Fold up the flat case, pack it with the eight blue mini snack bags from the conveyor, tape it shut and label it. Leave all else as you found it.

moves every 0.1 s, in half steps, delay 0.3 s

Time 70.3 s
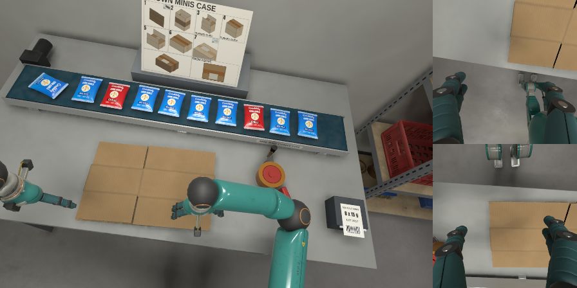C562 R509701293500600501400500501126t500425646i512574647m488574647e576676286 L400688294500600500600500499126t500575645i512426647m488426647e366663236

hold
R500494500 L500494500
R500482500e499482498 L499482498e499484498
R499466498e500466494 L499466498e501466496
R499454498502500499500e500454492 L500454500502500499500e503456495
R500450500e498454492 L500448500e504458501
R500448500e498454492 L500450500e504458501
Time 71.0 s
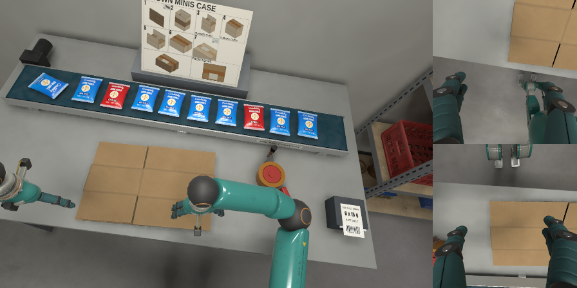C562 R509697293500600501400500501126t500425646i512574647m488574647e575672286 L400684293500600500600500500126t500575645i512426647m488426647e366660236

R500458500e500460492 L500460500e502460499
R500462500e500462492 L502460499e501460497
R500456500e501456491 L500456500e501456496
R500458500e501456489 L500458500e503456495
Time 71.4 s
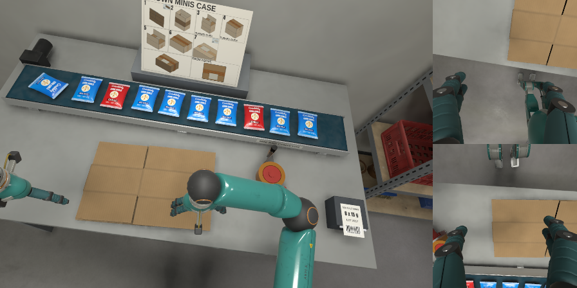C562 R509686292500600501400500501126t500425646i512574647m488574647e575662284 L400673293500600500600500499126t500575645i512426647m488426647e367650236

R500462500e501462489 L500462500e501460497
R500464500e500462487 L500462500e501462497
R500470500e502464485 L501470502e500460494
R501488502e503480489 L501486502e501472496
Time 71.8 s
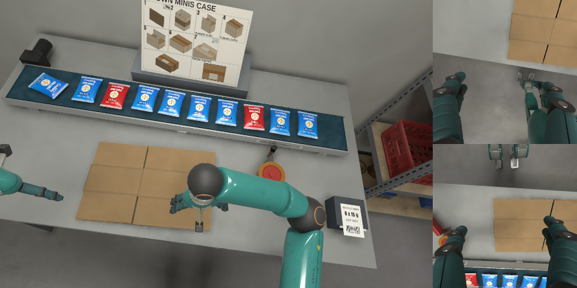C562 R509678292500600501400500501126t500425646i512574647m488574647e575654283 L400665293500600500600500499126t500575645i512426647m488426647e368643236

R499502503498500501500 L501502502498500501500
hold
hold
hold
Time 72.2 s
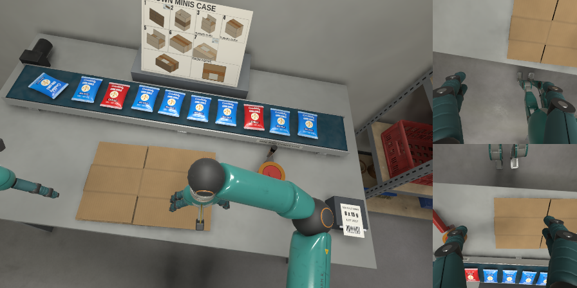C562 R509673292500600501400500501126t500425646i512574647m488574647e575647280 L400660293500600500600500499126t500575645i512426647m488426647e368635235

hold
B501501500
B506505498
B515511495
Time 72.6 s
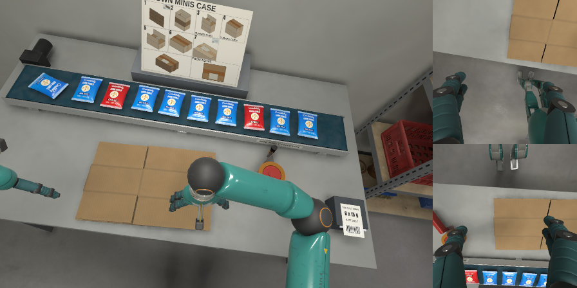C562 R509674293500600501400500501126t500425646i512574647m488574647e575648280 L401661294500600500600500499126t500575645i512426647m488426647e368636235

B523518492
R496502508 B530524490
B536529488
B541531486
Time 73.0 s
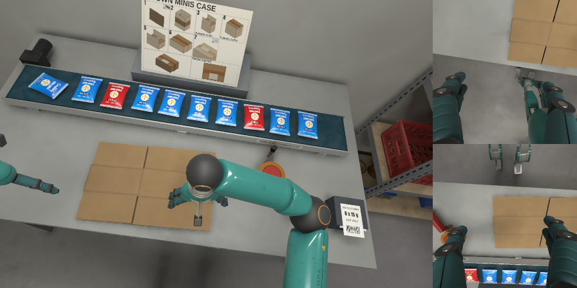C562 R507673296500600501400500502126t500425646i512574647m488574647e573648282 L399660298500600500600500498126t500575645i512426647m488426647e366635239

B544533485
B543533485
B541532486
B539530487
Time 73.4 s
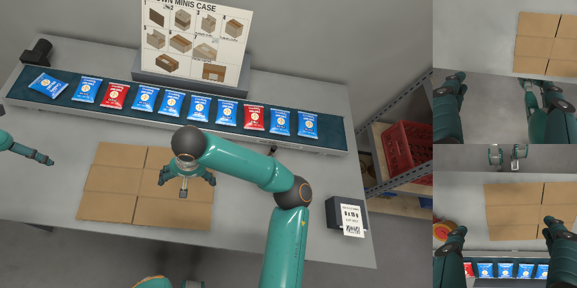C562 R498674315500600501400500506126t500425646i512574647m488574647e563648299 L389661322500600500600500494126t500575645i512426647m488426647e354635266

B534527489
B528522490
L501498497 B521516493
B512509496
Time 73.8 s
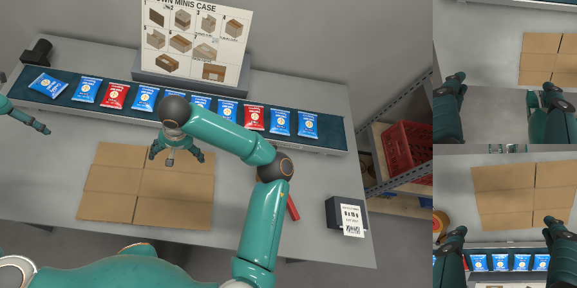C562 R490674332500600500400500510126t500425646i512574647m488574647e554648313 L382661344500600499600500490126t500575645i512426647m488426647e344635288

hold
hold
hold
hold
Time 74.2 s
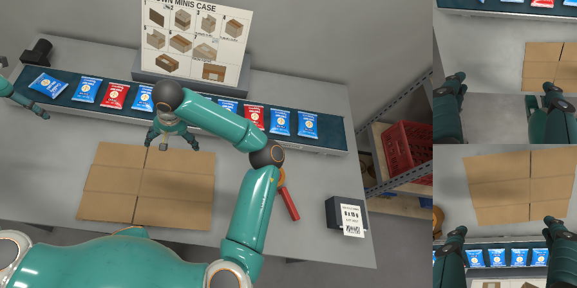C562 R487674339500600500401500511126t500425646i512574647m488574647e551648319 L379661352500600499599500489126t500575645i512426647m488426647e341635297

hold
hold
hold
R499524511497496518500t500501500i500499500m500499500e530508488 L512522490500500485500t500498500i500502500m500502500
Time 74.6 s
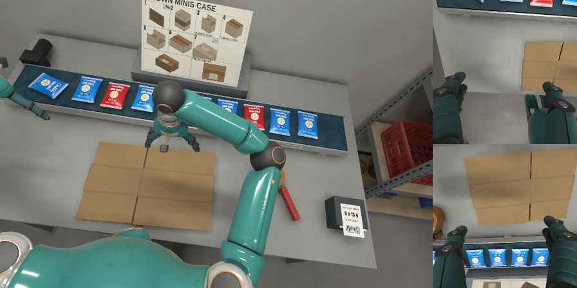C562 R487674338500600501401500511126t500425646i512574647m488574647e551648318 L380661351500600500599500489126t500575645i512426647m488426647e341635296

R503552522492494536500t500510500i500490500m500490500e566524475 L525550480497498470500t500490500i500510500m500510500
R527580519493494550500t500512500i500488500m500488500e606560450 L540576467494498454500t500488500i500512500m500512500
R554598506497496558500t500511499i500489499m500489499e628594422 L550594459494498441500t500490500i500508500m500508500
R581592485503500549500t500508499i500490499m500490499 L557602455494498435500t500493502i500505501m500505501
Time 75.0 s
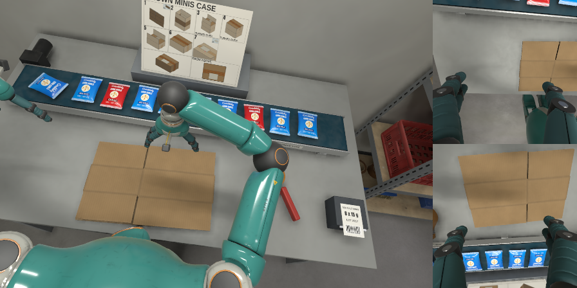C562 R487677340492600499401492509126t500426646i512573647m488573647e554648318 L381664349507600499599493489126t500574646i512428647m488428647e340636295

R599582467506502532500t500506500i500489500m500489500 L557606455494498433500t500502500i500502500m500502500
R602570457506504519500t500506500i500488500m500488500e601546376 L551604457495496432500t500501499
R600562452506504513500t500506500i500487500m500487500 L547598462495494439500t500500498i500501499m500501499
R601558447505502509500t500507500i500488500m500488500 L537578472498496453500t500493501i500505501m500505501
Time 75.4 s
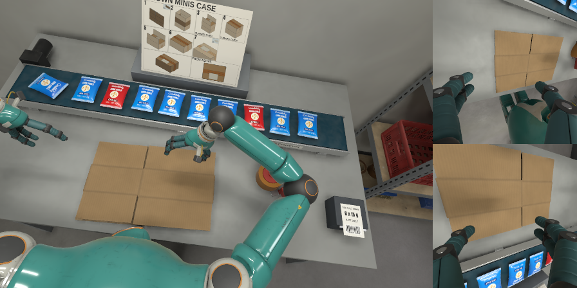C562 R500696339457590498410457507100t500440645i512557646m488557646e579665302 L393685340548588494587452491106t500562647i512439647m488439647e333633278

R596552447504500505500t500508500i500488500m500488500 L527556479498498467500t500480502i500515501m500515501
R576540455503500501500t500508500i500488500m500488500 L515530487498498482500t500500499i500499500m500499500
R553528469t500509500i500488500m500488500 Lt500505499
R529516485500500500500t500509500i500488500m500488500 L500502500
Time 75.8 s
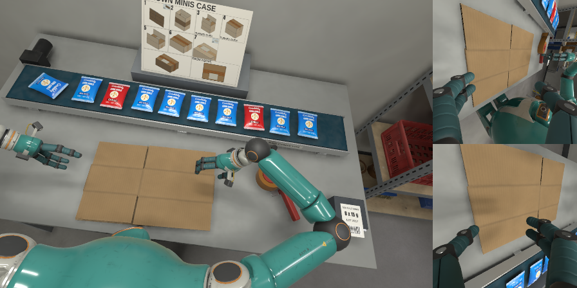C562 R521710329449586503414449507078t500448646i512543647m488543647e598670274 L403703333578562494562421495100t500559646i512442647m488442647e332634274

Rt500509500i500488500m500488500
Rt500512500i500488500m500488500
Rt500512500i500495500m500495500
R500500500t500512500i500495500m500495500
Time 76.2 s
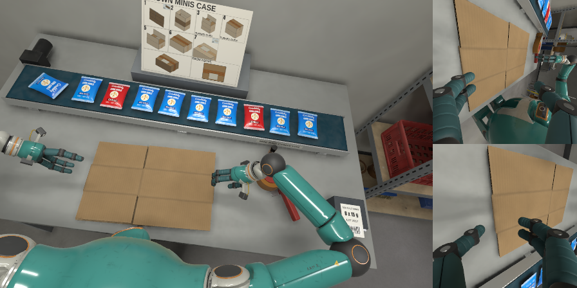C562 R531715323449586504415448506050t500459646i512527647m488527647e604664259 L405705332582557494557418496103t500560646i512440647m488440647e332635275

Rt500512500
Rt500503499i500497499m500497499
Rt500511496i500490497m500490497
Rt500505500i500499500m500499500
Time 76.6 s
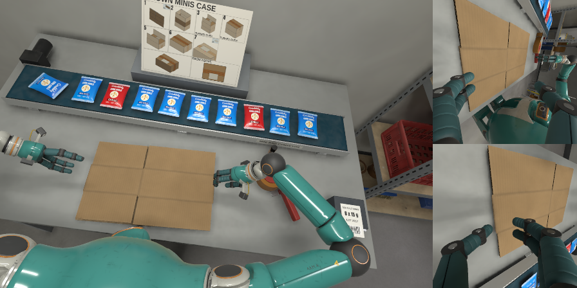C562 R531715323449586504414449506028t500474646i512520647m488520647e604664259 L405705332582558494557418496103t500560646i512440647m488440647e332635275

R498508507t500508498i500496499m500496499 L500508506
R495522518t500514495i500490497m500490497 L500520519
R493544519t500501500i500501500m500501500 L502544518
R490566509t500495503i500506502m500506502 L505568509
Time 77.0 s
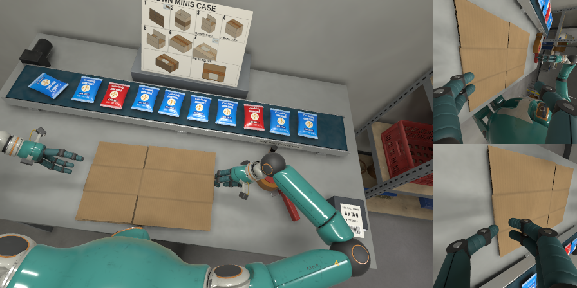C562 R531715323449586504414449506016t500482644i512515646m488515646e604665260 L405706332582558494558418496103t500561646i512440647m488440647e332636275

R490574501 L509576501
R487566500 L513566500
R482546502 L518544498
R473522502 L525520499
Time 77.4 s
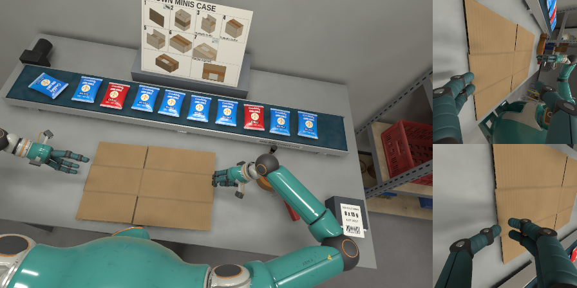C562 R529728326449586503415448506017t500482645i512516646m488516646e602674263 L406719335582557494557418496103t500561646i512440647m488440647e331645281

R471500501 L525506499
R475488501 L520500498
R482480502 L512498498
R484474501
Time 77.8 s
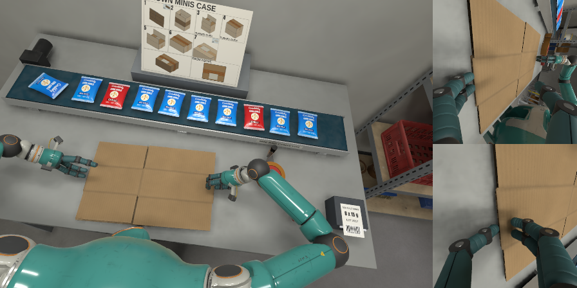C562 R524734326449586504414449506020t500481646i512518647m488518647e600679265 L410725335582558494557418496103t500561646i512440647m488440647e332649284

R485464500t500507498e501482510 Li500503500m500503500
R485456500t500510498
R481448500499500504500t500511497 L504500499i500504501m500504501
R475440501500498508500t500513497 L501500497i500505501m500505501
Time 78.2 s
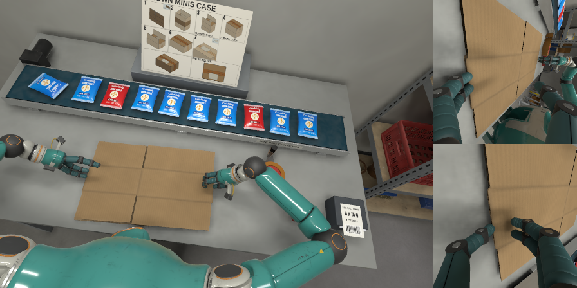C562 R522729326450586504414449506028t500473647i512518647m488518647e600677267 L411725335581559495559419496106t500561646i512437646m488437646e332649284

R465432503502498512500t500514496 L499500498500500492500m500506501
R454430502500500515500t500515496 L499500498499500490500i500507502m500507502
R440428504502500520500t500516496e495500516 L501498497498502486500i500508502m500508502e502506506
R430428503501498525500t500517496e489506526 L502498499498502480500i500509502m500509502
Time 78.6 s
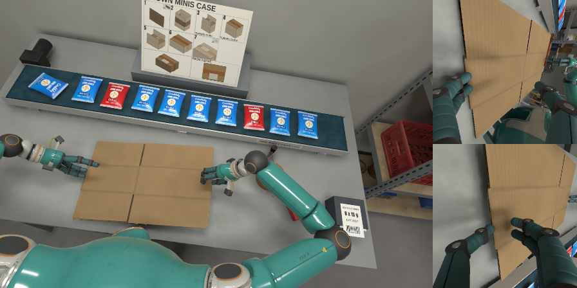C562 R519718327448585504415448506027t500474647i512518647m488518647e600674269 L410724335580559495559420496107t500561646i512437646m488436645e332648284

R426434504501498529500t500512497 L498494501498502473500i500509502m500510502
R417444503501500535500 L497492499497502470500i500511502
R413454504503500543500t500500501 L496484499497500463500m500511502
R413464504503500549500t500499501i500499500m500499500 L490478501498500459500i500511502m500512502
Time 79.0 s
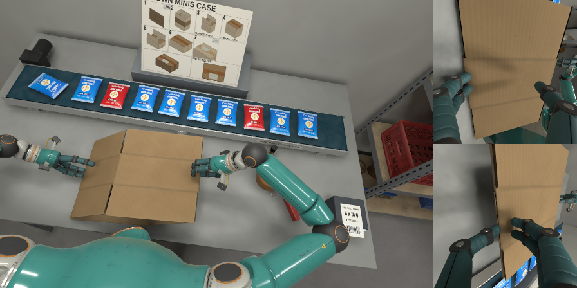C562 R506700328435576505425435505010t500490642i512518647m488518647e597673275 L407724335585552494552414496107t500561646i512436646m488436645e332649283

R418478505502500554500t500497502 L486474502498500454500i500510502m500510502
R428490506503500556500t500496502 L482472503498500454500i500505501m500505501
R442496503504500551500t500495503 L486472502498500459500i500498500m500498500
R459500502502500541500t500494502 L496474499497502470500t500503499i500494499m500495499
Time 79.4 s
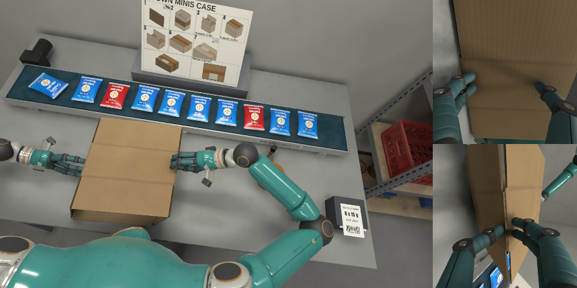C562 R488692329413549506451413504013t500489643i512519647m488519647e592686278 L404719335596527494527404498097t500559646i512445647m488446647e331655284

R473502502502500527500t500494502 L502480499498502482500t500503499m500494499
Rt500493502 Li500496499m500495499
Rt500493503 Lt500501500i500497499
R496504499501500502500t500492503 Li500497500
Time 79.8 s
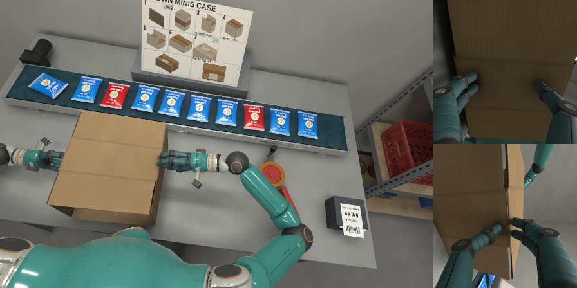C562 R480691329403523507477403502015t500486644i512518647m488518647e585702274 L401714335600503493504400500101t500561645i512443647m488443647e332662285

R496504499t500492503 Lt500500501
Rt500491503 Lt500499501i500499500
R492506500500500506500t500482502i500508500m500508500 L508498500501500502500t500498501i500501500
R487514500500500515500t500470501i500517500m500517500 L508496500499500498500t500496501
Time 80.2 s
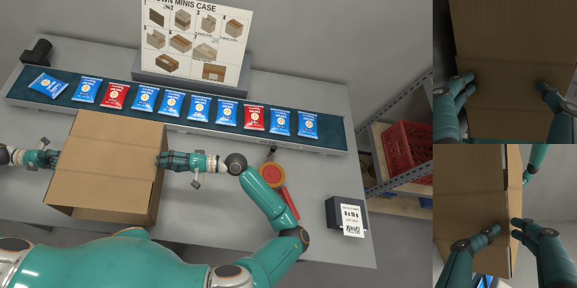C562 R479691329403521507479402501017t500484645i512518647m488518647e585703274 L401714335600502493502400500106t500563644i512439646m488441646e332662285

R485508500499500517500t500460498i500524500m500524500 L510492499
R488490502498500513500t500460496i500521500m500521500e488514502 L512484498497500499500t500495501
R494466508490500509500t500468495 L514470498490500501500t500494502
R503440518481500506500 L516454499480502502500t500494502i500502501
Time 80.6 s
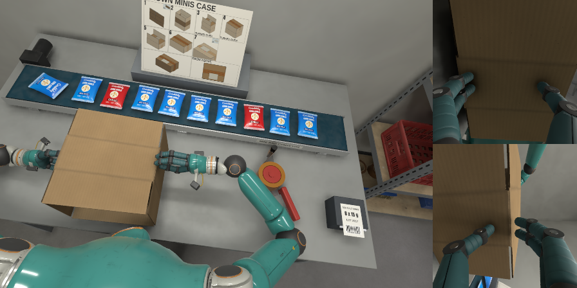C562 R478691330401514507486401501053t500462645i512532647m488532647e582707272 L401713335600500493500400500108t500565645i512439646m488440646e332662285

R518432532466500504500t500494499 L524444503465502503500i500503501m500501501
R533440546449500505500t500505502 L536438508449502504500e503456503
R545460555442502508500t500512504i500501500 L547444510441502506500e504466507
R553476557440502508500t500516505 L554454512439502505500t500501500i500503500m500501500e506482511
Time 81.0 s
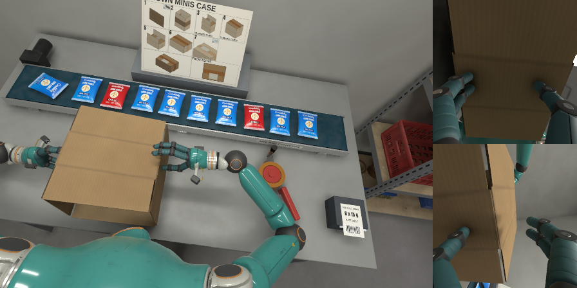C562 R480681333401512506490402516099t500429640i512545647m488545647e583702278 L404705335600500493501401515102t500558646i512438647m488439646e331657284

R557492555437502507500t500519504 L561468514437502505500t500499500m500502500e508496518
R560500557438502509500t500520504 L566470517439504505500t500495500i500505501m500505501e509502520
R561518554438504509500t500520503 L570482516437504505500m500505501
R557528549438504509500t500519502 L568488516439504507500t500495500i500503500m500503500
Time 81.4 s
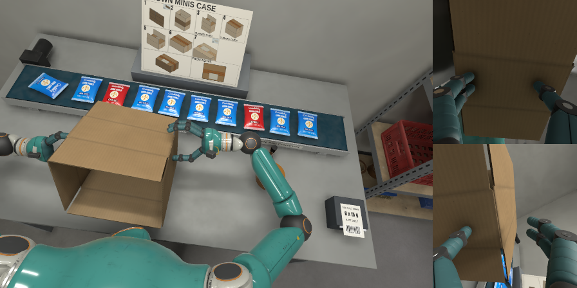C562 R490675343401510502493415552092t500436643i512546647m488545647e585695282 L412696338600500493504415552102t500560646i512441647m488440647e332652285

R551536543438504509500t500517501e488514508 L566494515439506507500t500497500i500501500m500501500
R548546539438506509500t500514500e477530507 L566500515439506507500t500499501m500499500
R544554534442506510500e476532503 L562508512442506508500t500499501i500499500
R538562528446506509500e480528502 L558514511445506507500
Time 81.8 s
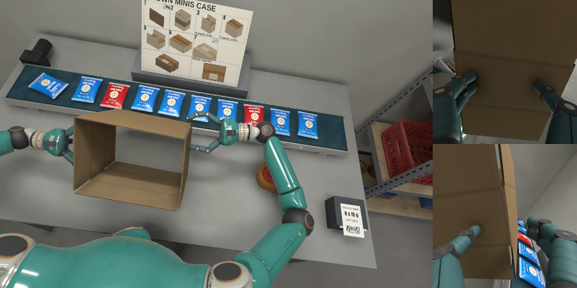C562 R504680354400507499495448585077t500451646i512546647m488545647e585691285 L425692342600500492507447585099t500559645i512443647m488443647e334654290

R525562519454506508500t500504500e479530500 L549522508455506504500t500499501i500498500m500499500
R515554514466506504500t500502501e480528498 L537524505467506502500
R503540501479502500500t500500501e490518495 L530520507480504504500
R490528488490500495500t500499501 L523518514492500509500m500499500
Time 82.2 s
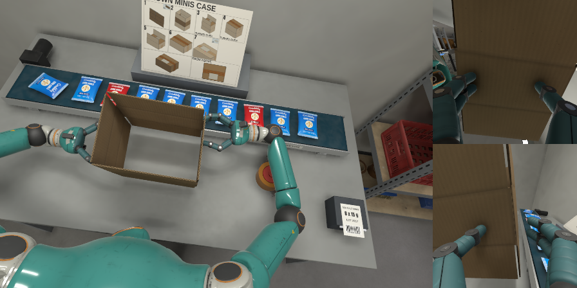C562 R516694361400501499499491600069t500459645i512546647m488545647e579697287 L436696346600500491509491599101t500561645i512443647m488442647e339659299

R475514468498494488500t500499501 L523508520500496513500
R465502442500490481500t500500501 L526498523502490518500i500499500
R458496427500488479500t500501500 L528494516500488521500
R456496421498488482500 L529494506500488519500
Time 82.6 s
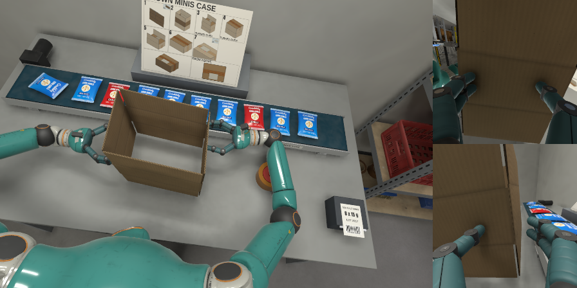C562 R516700358400505495495500600074t500454646i512546647m488545647e579699286 L439701350600506495505500600104t500564645i512442647m488442647e341660301

R463498434499492484500 L527496498501492516500
R475498453500496485500t500505500e525482480 L518498497500494515500t500497500
R496498495501500489500 L504498499499500511500
R520496542500508492500 L490498501500508508500t500501499i500499499m500498499
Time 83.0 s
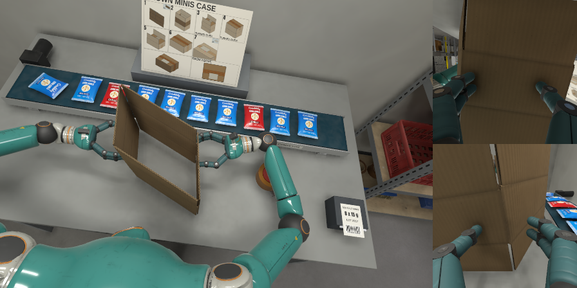C562 R508700342403519485485502599076t500453646i512546647m488545647e585697279 L444700352598519504496500600102t500561646i512441647m488442647e341656301

R533500571499514496500t500501500 L484500501500512506500i500499500
R535500579501516497500 L482500495501514502500t500501500
R530502570502516499500t500499500 L484500482500516500500
R524500557500516500500 L487502466500516500500m500499500
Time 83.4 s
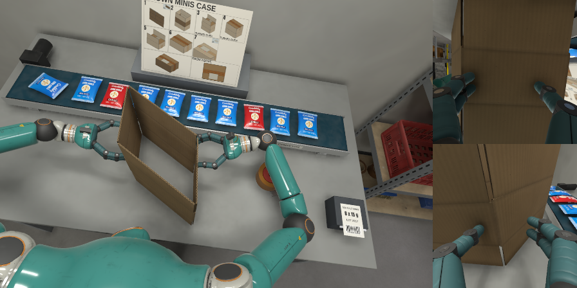C562 R511700349404525489490503599073t500455646i512546647m488545647e585693283 L442700352597526500500500600103t500561645i512441647m488440647e341653302

R529500539499512498500 L480500469501512502500
R538494515501506496500t500499500 L466496486499506504500m500500501
R546492498500504494500 L454492502500502506500m500501500
R548492493500502492500 L452490507502500508500m500501500
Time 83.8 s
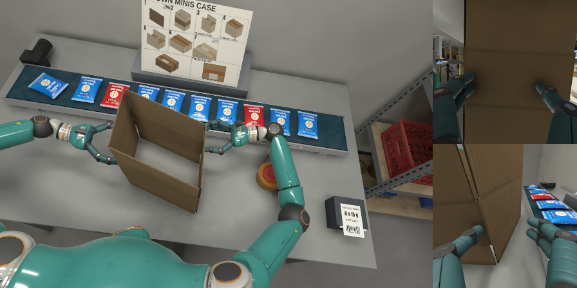C562 R517700361403525499499503600075t500454646i512546647m488545647e583692287 L439700347596526491510500600106t500563645i512440647m488439646e341652301

R536494495 L464494505502500506500
R516496499e508486500 L484498501
hold
R500500500
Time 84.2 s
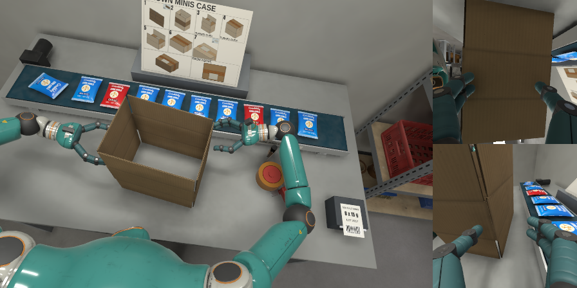C562 R527699361405530501502503600075t500453646i512546647m488545647e586688286 L429698347595531490511500599104t500561646i512440647m488440647e338648296

Rt500499500i500501500m500502500 Lt500501500i500499500m500499500
R508486500500500492500t500491500i500510500m500510500 L492486502500500508500t500509500i500490500m500490500
R518466498498500480500t500483500i500518500m500518500 L482466503502500518500t500511501i500488500m500489501
R522442485490502469500t500475500i500524500m500524500 L477442507509502529500i500489500m500489500
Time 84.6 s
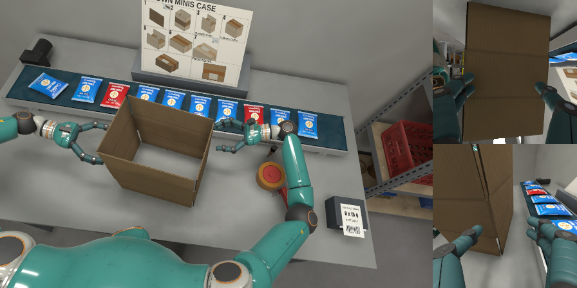C562 R527699361405530501502503600076t500453646i512546647m488546647e586687286 L429698347595531490511500599104t500561646i512440647m488440647e338648296

R517424467480504462500t500480500i500519500m500519500 L481422514520504538500t500506500
R503414451471508461500t500489500i500511499m500511499 L495412525531506538500i500498500
R488416437463512463500t500496499 L511418534540510534500t500502499m500499500e516462510
R477418428458514467500 L521420540545512530500
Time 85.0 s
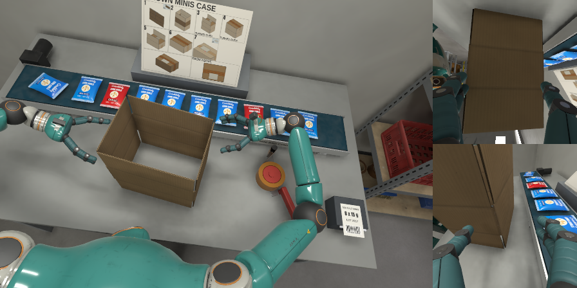C562 R532687357413549499505510599124t500429646i512570647m488570647e591675285 L425687349586550492513495599126t500573646i512426647m488427647e337640292

R475420426457514470500i500501500 L525420538547512529500
R473418427457514470500 L525420538547512529500
R473420429456516468500 L522420537546512527500
R475422428457516470500e486436515 L522422537546512527500
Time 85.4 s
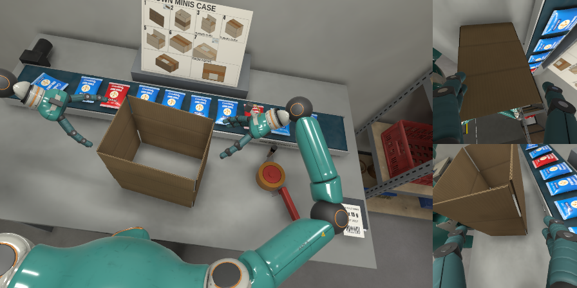C562 R528670342428568490520535591126t500425645i512574647m488574647e595658284 L428670357572570505525468591126t500575645i512426647m488426647e341633295

R476426432459514471500 L523428535544510526500
R480440443465510475500 L521440527536508522500
R485458461476508483500 L513458521526506515500
R491476478486506490500 L506476513516504510500
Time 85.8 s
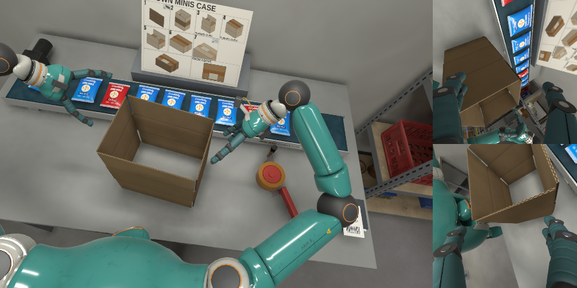C562 R523653326442578475541554574126t500425645i512574647m488574647e592645287 L432653366558578524542446574126t500575645i512426647m488426647e347627301

R496490493495502497500 L503490503
hold
hold
R499500496
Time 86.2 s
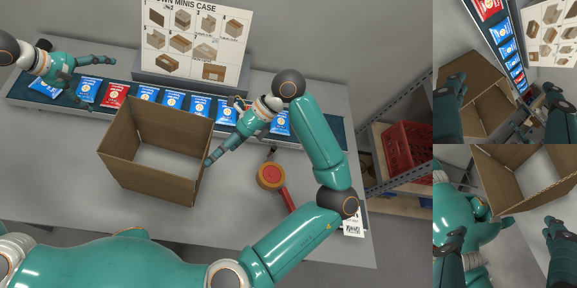C562 R521647321448579468549558565126t500425645i512574647m488574647e589641289 L434647369552579533548441565126t500575645i512426647m488426647e350624303

R492500473500508500500 L506502500500508500500
R479504452500518500500 L516506499500518500500
R456524453500518500500 L540526494500518500500e514502519
R436546470498514501500 L562546489499514498500e520504525
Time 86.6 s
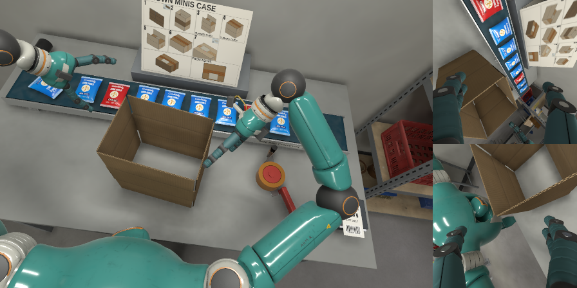C562 R520647318447579469550559564126t500425645i512574647m488574647e591640287 L435647369553579532550441564126t500575645i512426647m488426647e350624304

R425550494498508501500 L573550485500508500500e526504530
R420542513 L578542482e530500530
R418526520 L580526481
R418524520 L579522479
